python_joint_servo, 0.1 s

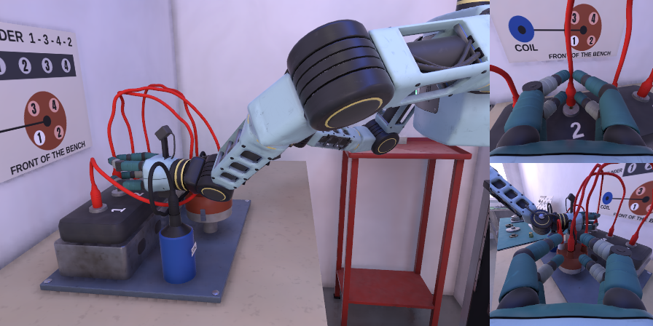R joints 16 27 -38 110 -95 22 -144, 494 44 184, 48 88 -1, 88 -48 4, 24, tips 18 -20 131, 19 20 131, -19 20 131, -19 -20 131. L joints 88 41 -124 85 -34 -50 -132, 711 227 173, 100 -9 0, -9 -100 -2, 3, tips 19 9 132, 19 -10 132, -19 -14 131, -19 12 131. Torso joints 707. Base. Camera 291 786 366, 26 -92 -28, -96 -26 -2
right.servo_j([0.272, 0.480, -0.667, 1.917, -1.653, 0.386, -2.507])
right.gripper.move(0.024)
right.move_thumb(0.018, -0.020, 0.131)
right.move_index(0.019, 0.020, 0.131)
right.move_middle(-0.019, 0.020, 0.131)
right.move_ring(-0.019, -0.020, 0.131)
left.servo_j([1.536, 0.714, -2.171, 1.478, -0.598, -0.877, -2.301])
left.gripper.move(0.003)
left.move_thumb(0.019, 0.009, 0.132)
left.move_index(0.019, -0.010, 0.132)
left.move_middle(-0.019, -0.014, 0.131)
left.move_ring(-0.019, 0.012, 0.131)
torso.move(0.707)
base.move(0.000, 0.000, 0.000)

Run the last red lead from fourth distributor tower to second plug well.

right.servo_j([0.275, 0.478, -0.667, 1.913, -1.651, 0.388, -2.508])
left.servo_j([1.509, 0.696, -2.170, 1.444, -0.624, -0.887, -2.275])
left.gripper.move(0.000)
left.move_thumb(0.019, -0.017, 0.116)
left.move_index(0.019, 0.026, 0.107)
left.move_middle(-0.019, 0.020, 0.110)
left.move_ring(-0.019, -0.019, 0.110)
